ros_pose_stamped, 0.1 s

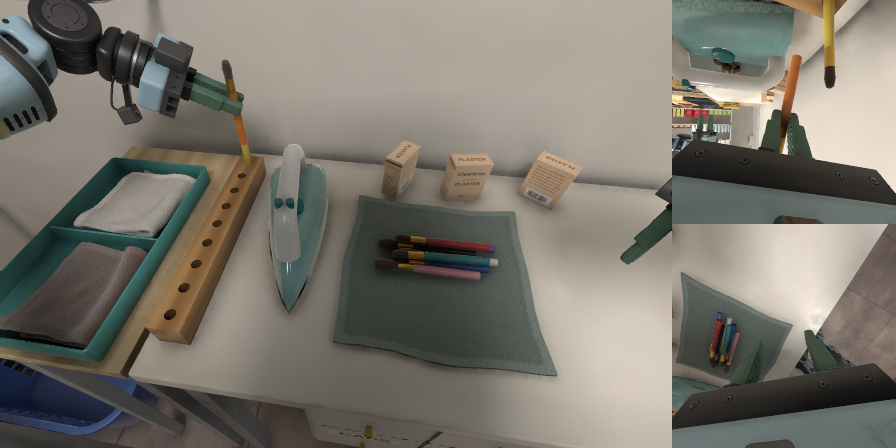R 420 -285 1010, 0 0 -100, -79 -62 0, 56. L 652 242 1024, 28 -81 -51, 96 21 18, 11. Base. Head 9 49. Camera 201 12 1281, 65 10 -75, 15 -99 0
right_pose: {position: {x: 0.4198, y: -0.2854, z: 1.0100}, orientation: {x: -0.900, y: 0.436, z: 0.000, w: 0.001}}
right_gripper: {position: 0.0562}
left_pose: {position: {x: 0.6522, y: 0.2425, z: 1.0236}, orientation: {x: 0.578, y: 0.650, z: -0.244, w: 0.428}}
left_gripper: {position: 0.0108}
base: {forward: 0.0000, left: 0.0000, turn_left: 0.000}
head: {pan: 0.152, tilt: 0.848}

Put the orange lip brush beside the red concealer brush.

right_pose: {position: {x: 0.4202, y: -0.2853, z: 1.0111}, orientation: {x: -0.900, y: 0.436, z: 0.000, w: 0.001}}
left_pose: {position: {x: 0.6461, y: 0.2224, z: 1.0409}, orientation: {x: 0.623, y: 0.617, z: -0.213, w: 0.432}}
left_gripper: {position: 0.0064}
head: {pan: 0.154, tilt: 0.849}
